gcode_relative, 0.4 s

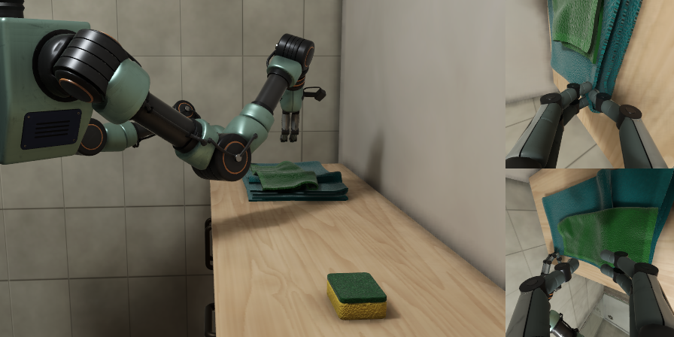R 668 -201 164, 40 39 -83, -59 -58 -56, 30, tips 0 -24 145, 12 23 147, -12 23 146. L 799 60 39, 64 -48 -60, -48 37 -80, 0, tips 0 6 146, 12 -5 147, -12 -5 148. Camera -521 -1102 348, 75 64 -19, 65 -76 0

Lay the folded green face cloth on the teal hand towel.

T2 G91 G1 X-7.8 Y-5.2 Z-0.7 A0.0 B0.0 C0.0 S0.6
